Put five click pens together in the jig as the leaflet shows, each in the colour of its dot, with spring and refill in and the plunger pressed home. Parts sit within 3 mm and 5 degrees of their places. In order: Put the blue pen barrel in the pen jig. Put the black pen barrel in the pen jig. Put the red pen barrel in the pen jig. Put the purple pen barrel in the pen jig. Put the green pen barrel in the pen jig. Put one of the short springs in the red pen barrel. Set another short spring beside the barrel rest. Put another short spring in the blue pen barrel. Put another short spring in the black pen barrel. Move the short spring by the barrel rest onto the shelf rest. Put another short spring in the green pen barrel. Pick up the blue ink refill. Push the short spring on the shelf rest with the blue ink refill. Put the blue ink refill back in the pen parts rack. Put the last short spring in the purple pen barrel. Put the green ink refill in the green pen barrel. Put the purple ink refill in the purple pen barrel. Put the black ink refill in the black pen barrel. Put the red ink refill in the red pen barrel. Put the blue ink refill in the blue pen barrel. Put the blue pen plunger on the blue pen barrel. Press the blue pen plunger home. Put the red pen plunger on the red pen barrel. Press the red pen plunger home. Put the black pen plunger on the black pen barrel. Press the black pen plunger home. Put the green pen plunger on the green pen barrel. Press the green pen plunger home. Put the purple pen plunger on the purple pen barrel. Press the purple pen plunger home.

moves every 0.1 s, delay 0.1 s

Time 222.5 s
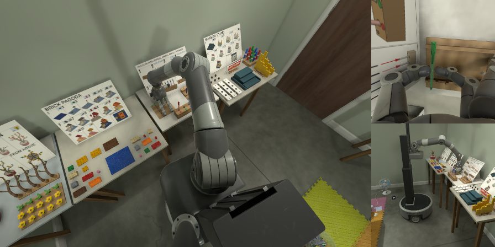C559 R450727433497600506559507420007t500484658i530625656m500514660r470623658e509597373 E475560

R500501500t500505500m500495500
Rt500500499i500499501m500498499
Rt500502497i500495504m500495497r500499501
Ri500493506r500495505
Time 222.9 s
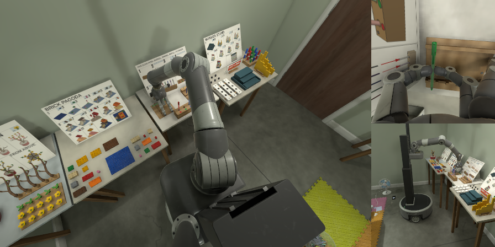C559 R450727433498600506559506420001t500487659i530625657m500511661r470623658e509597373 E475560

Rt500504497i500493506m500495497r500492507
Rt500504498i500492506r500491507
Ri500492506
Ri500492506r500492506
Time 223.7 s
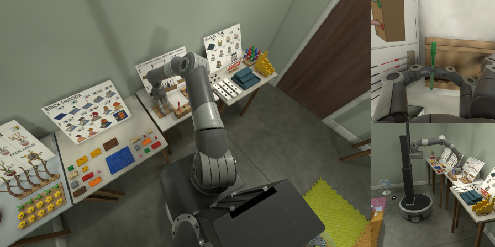C559 R451727432499600505559505419001t500486658i530613666m500511660r470615666e509597373 E475560

R499498501
R499493501i500492505
R501491500i500492505
R502490500i500493504
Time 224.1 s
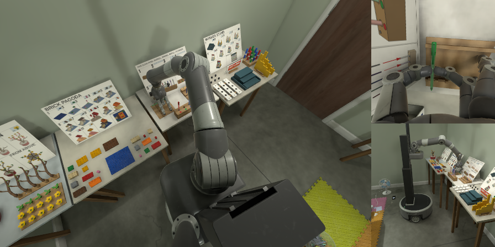C559 R451725432498600505559505419001t500486658i530607670m500511660r470612668e509596373 E475560

R501490500
R500490500
R500494499
R501498499
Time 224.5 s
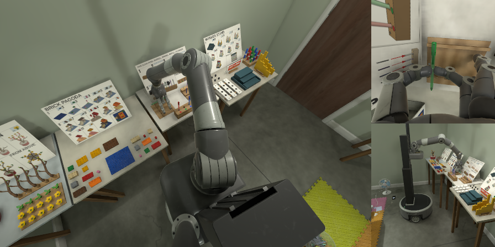C559 R451721432498600506559506420001t500486658i530600674m500511660r470611668e511592372 E475560

hold
hold
R500488500
R500475499499500500500e512489499
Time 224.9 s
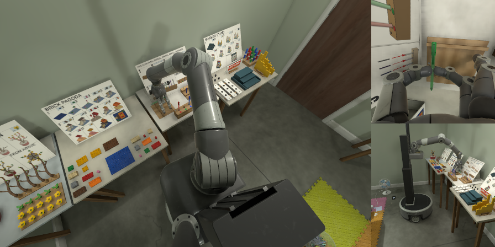C559 R451720432498600506559506420001t500486658i530600674m500511660r470611668e511592372 E475560

R501466499e515484497
R502464498500500500500e510478494
R502463497504498499500e507470489
R503462497507496498500
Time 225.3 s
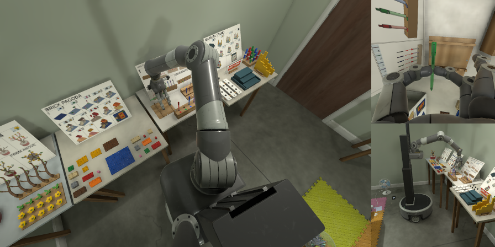C559 R451706431498600507559507420001t500486658i530600674m500511660r470611668e515585370 E475560

R507465496509495497500
R508469497511494497500
R506474497512493496500
R504478496512493496500
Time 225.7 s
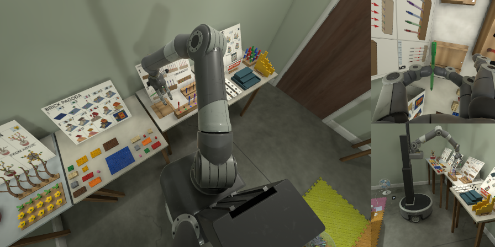C559 R454690431500597522566517427001t500486658i530600674m500511660r470611668e517568363 E475560

R503482495512493496500
R504484495512494496500
R505486494512494496500
R507487494513493496500
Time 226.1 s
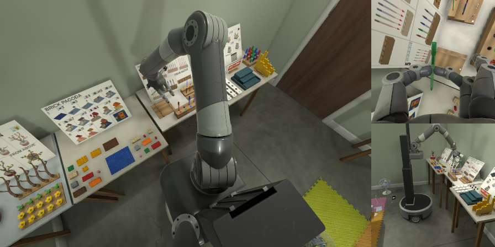C559 R456682429503591540574525438001t500486658i530600674m500511660r470611668e513555354 E475560

R508487494513493496500
R509486494512493496500
R510487493512493496500
R512488492513494497500
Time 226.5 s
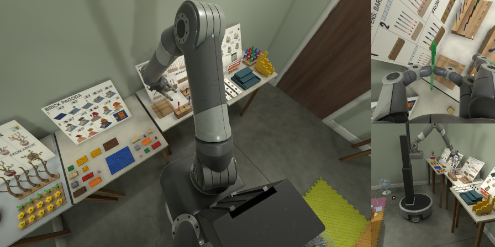C559 R460676427502582557582531452001t500486658i530600674m500511660r470611668e509546344 E475560

R513488492513494497500
R512488493512493496500
R513489494512493496500
R515491495513493497500
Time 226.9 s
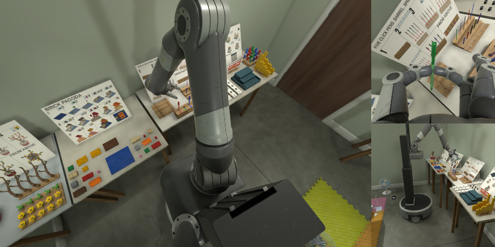C559 R465671425499570572588534467001t500486658i530600674m500511660r470611668e509541339 E475560

R516494494513493497500
R516496494513493496500
R515498494513493496500
R515499494513494497500
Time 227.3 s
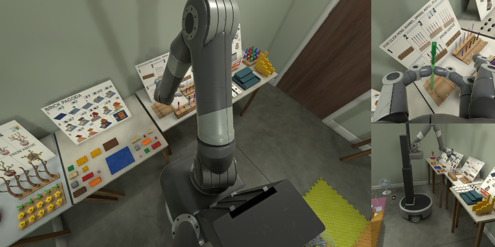C559 R472667422494555583593534484001t500486658i530600674m500511660r470611668e513540339 E475560

R515500494513494497500
R516502494513493496500
R516503494513493496500
R516503495513494497500
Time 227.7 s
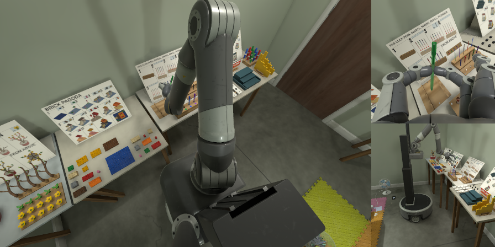C559 R478667420487539591595531500001t500486658i530600674m500511660r470611668e516545344 E475560

R517503495514494497500
R517503495514493496500
R517503495513493496500
R517504495513493497500
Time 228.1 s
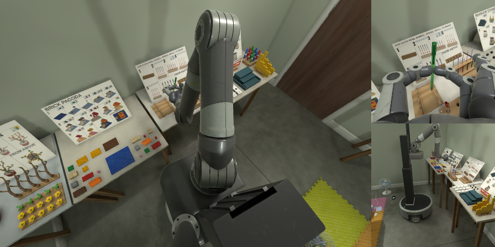C559 R484667417479522595596524516001t500487658i530600674m500511660r470611668e521554353 E475560

R518505495514494497500
R519506496514494496500
R519506496513493496500
R520507494513493496500
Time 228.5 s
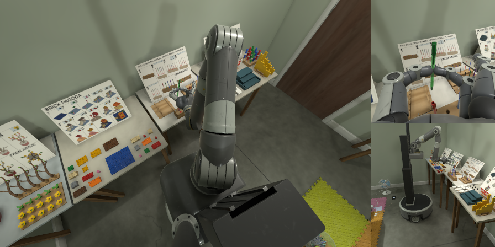C559 R490668415471507595595517528001t500487658i530600674m500511660r470611668e530567362 E475560

R522510492513494497500
R522515491512494497500
R519524491509495497500
R514533492506497498500
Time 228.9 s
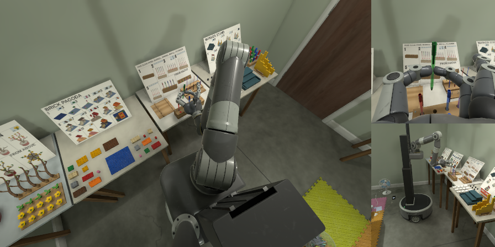C559 R500672411460490591591504540001t500487658i530600674m500511660r470611668e542582368 E475560

R508536496504499499500e514547509
R503535500502499500500e505541507
R499529502e499532505
R498523503500500500500
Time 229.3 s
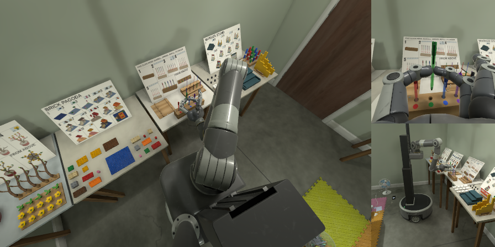C559 R502688409458486590590502543001t500487658i530600674m500511660r470611668e549601371 E475560

R498518504
R498515504
R498508502
hold
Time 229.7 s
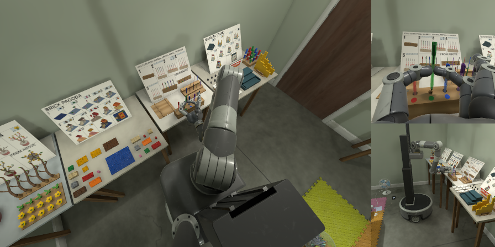C559 R501695411458486590590502543001t500487658i530600674m500511660r470611668e548610372 E475560

hold
hold
hold
hold
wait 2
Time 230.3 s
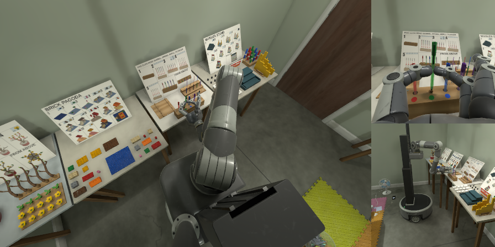C559 R501695411458486590590502543001t500487658i530600674m500511660r470611668e548611373 E475560

hold
R498501501
R497502502
R496504502500499499500
R496505502
R497505502
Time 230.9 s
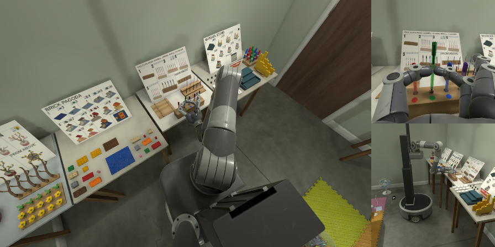C559 R500696412457486589590501543001t500487658i530600674m500511660r470611668e547611373 E475560

R499506501
R499507500
R499507500
R499506501
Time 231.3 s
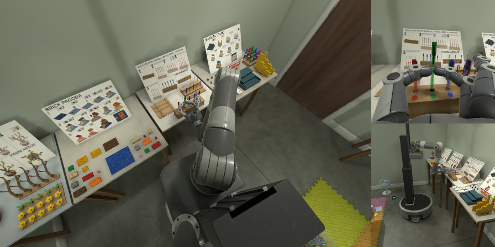C559 R499699412457486589590501543001t500487658i530600674m500511660r470611668e546614373 E475560

R499506501e495505502
R499506500
R499506501
R500506501
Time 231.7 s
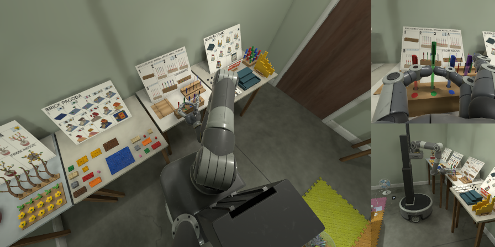C559 R499702412457486589590501544001t500487658i530600674m500511660r470611668e545617373 E475560

R500505500
hold
hold
hold
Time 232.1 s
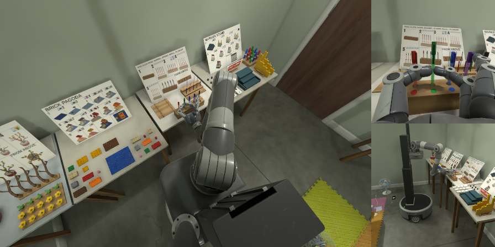C559 R499704413457486589590501543001t500487658i530600674m500511660r470611668e545619373 E475560

Rt500502499m500497499
Rt500501500m500499500
Rt500499500m500501500
Rt500497500m500503500
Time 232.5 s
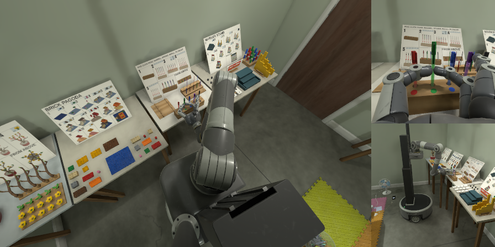C559 R499704413457486589590501543001t500487658i530600674m500511660r470611668e545619373 E475560

Rt500496500
Rt500497500i500507496m500503500r500504497
Ri500515491r500508494
Ri500518488r500510492
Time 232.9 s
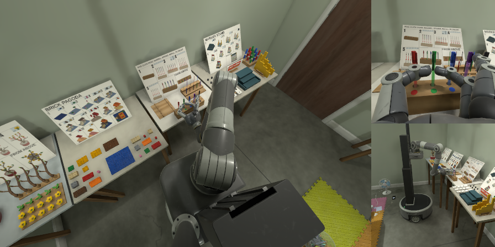C559 R499704413457486589590501543005t500484658i530600674m500513660r470611668e545619373 E475560

Ri500515490r500509492
Ri500511492r500505496
Ri500507495r500505496
Ri500503497
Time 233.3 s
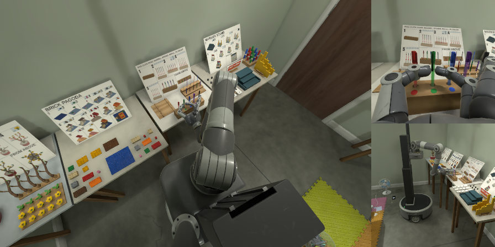C559 R499704413457486589590501543007t500483658i530621660m500514660r470618663e545619373 E475560

Ri500502498r500505496
hold
hold
hold
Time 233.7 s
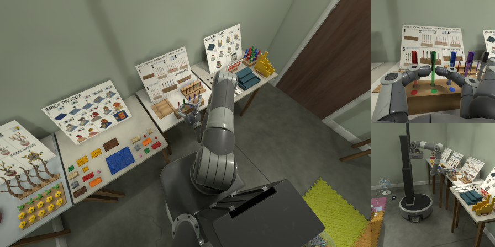C559 R499704413457486589590501543007t500483658i530624657m500514660r470623658e545619373 E475560

Rr500501499
hold
R505493494
R510484487
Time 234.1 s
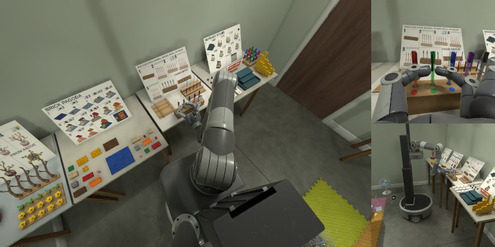C559 R499704413457486589590501543007t500483658i530624657m500514660r470625657e545619373 E475560

R511473487498500499500
R507464492497500498500e499456497
R504462497495501498500e488447496
R502464500492502497500e480442493
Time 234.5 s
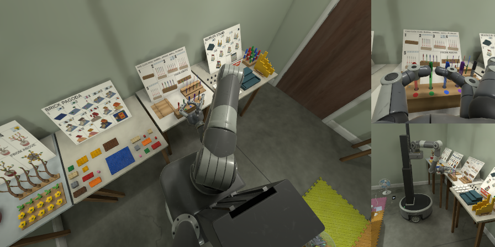C559 R503693408457490590590501543007t500483658i530624657m500514660r470625657e547606372 E475560

R502471504490503496500e472442491
R503481508489503496500e465447489
R502487511488503496500
R501489513488503496500
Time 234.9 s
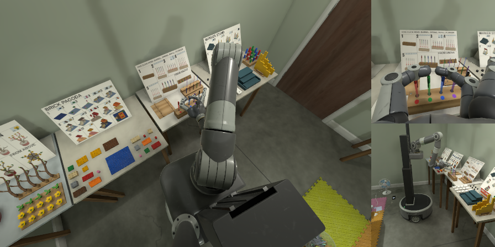C559 R504681410460506592592502540008t500483658i530624657m500514660r470625657e536581368 E475560

R502490514487503495500
R502491515487503495500
R502492516487503495500
R502494516487504495500
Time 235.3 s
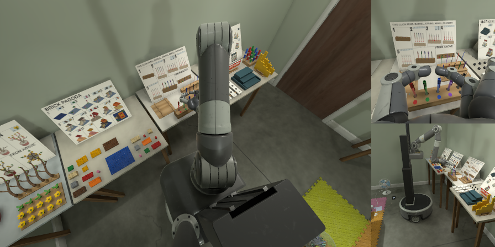C559 R505677416464525590593503536008t500483658i530624657m500514660r470625657e520562359 E475560

R502494516487504495500
R501495515487503494500e478473473
R501496515487503494500e481477474
R501497514487503495500e487480476
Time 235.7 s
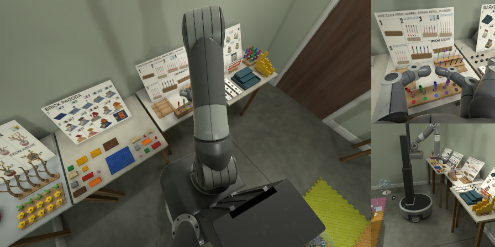C559 R506675423471544585595503531008t500483658i530624657m500514660r470625657e510549348 E475560

R501498513487503495500e492483479
R502498514487503495500e495486484
R502499516486503495500
R502499517486503495500
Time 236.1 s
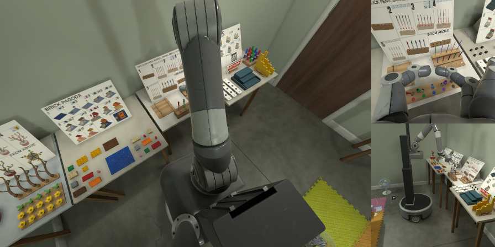C559 R506675429478561576596502527008t500483658i530624657m500514660r470625657e507542340 E475560

R502500517487503494500
R502501516487503494500
R502502512490503496500
R502502508494502498500
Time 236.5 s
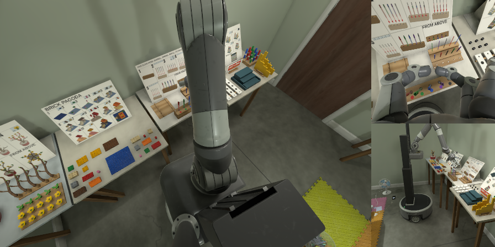C559 R507676436486576563597499523008t500483658i530624657m500514660r470625657e510540338 E475560

R501501505496501498500
R501503504495500498500
R500507503494500499500
R501504506496501499500
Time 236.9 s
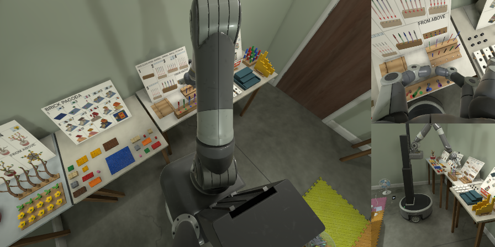C559 R508677438490582557598498521008t500483658i530624657m500514660r470625657e518541340 E475560

R501499509497501498500
R500499509496501498500e553515508
R504500510495502498500e549519510
R502502510494501499500e534519511
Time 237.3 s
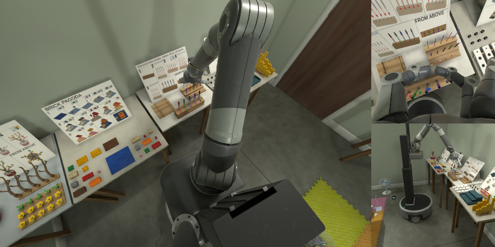C559 R509678442494585552598496519008t500483658i530624657m500514660r470625657e537545343 E475560

R500504512492501498500e521520514
R501508514490502497500e513525519
R505511517488503496500
R507515516487503496500
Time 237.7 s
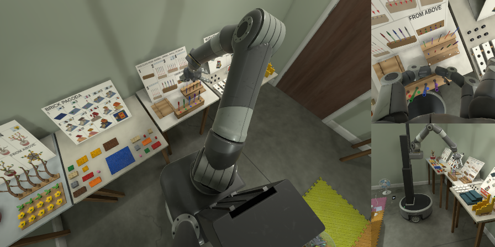C559 R510680447498591542598494517008t500483658i530624657m500514660r470625657e548554350 E475560

R506521513488502496500
R508530511490502496500
R509534509492502497500
R509532505494501497500
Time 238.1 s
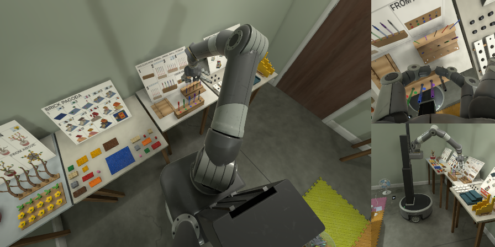C559 R514690452505597524599492514008t500483658i530624657m500514660r470625657e547568360 E475560

R506526503496501498500e497523512
R503522502497501498500e498520509
R502516501
R501508501
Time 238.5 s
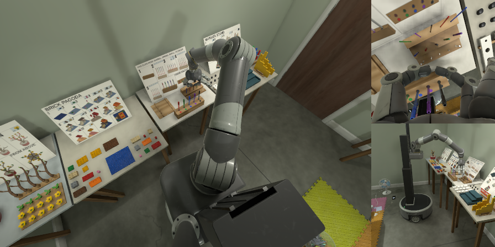C559 R516702454508598516599490513008t500483658i530624657m500514660r470625657e545580366 E475560

R500501500500500500500
hold
hold
Rt500498502m500502502
Rt500484514m500517513
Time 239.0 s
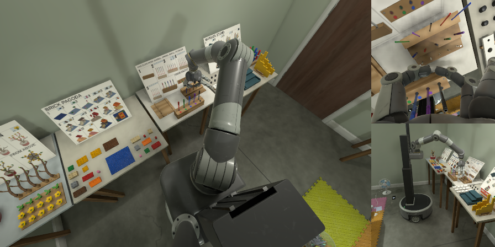C559 R517705454508598516599490513008t500483658i530624657m500514660r470625657e544581367 E475560

Rt500457522m500544521
Rt500435517m500559517
Rt500439505m500553505
Rt500462498m500533498
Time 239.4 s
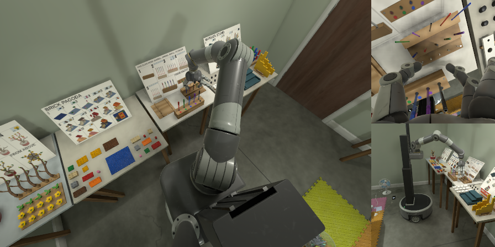C559 R517704454508598516599489513081t500449680i530624657m500553681r470625657e544581367 E475560

Rt500480495m500519496
hold
hold
hold
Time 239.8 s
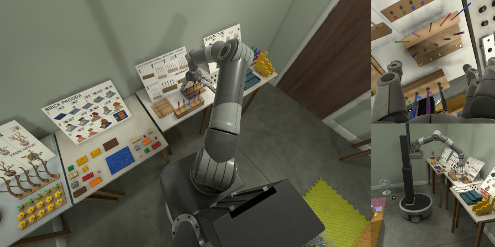C559 R517704454508598516599489513152t500409677i530624657m500589678r470625657e544581367 E475560

hold
hold
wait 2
R500501500t500507500m500493500
Rt500513500m500488500
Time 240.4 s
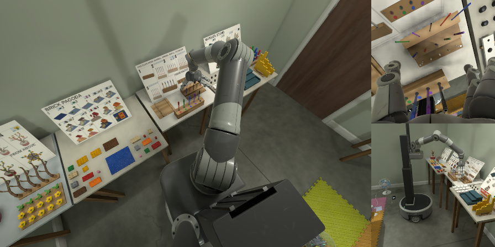C559 R517704454508598516599489513152t500407676i530624657m500590678r470625657e544581367 E475560

R500502500m500488500
R500503500t500510499m500489499
R499505500t500507500m500489500
R499506500t500507500m500488500
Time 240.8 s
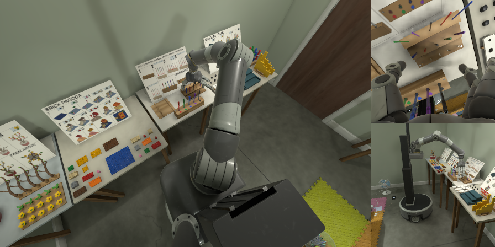C559 R517705454508598516599489513132t500420676i530624657m500576678r470625657e544582367 E475560

R499507500t500507500m500488500
R499508500t500507499m500488500
R500511499t500507499m500488500
R501513498t500508499m500488500
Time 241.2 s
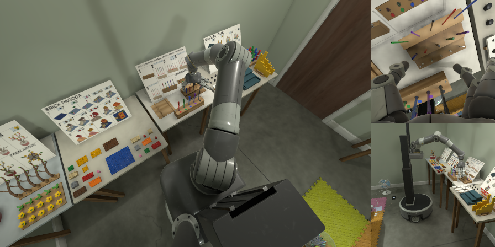C559 R516709454508598516599490513107t500429676i530624657m500560678r470625657e544584368 E475560

R500513499t500509500m500488500
R499513500501500499500t500509500m500488500
R499512500t500510500m500488500
R500511499t500510500m500488500
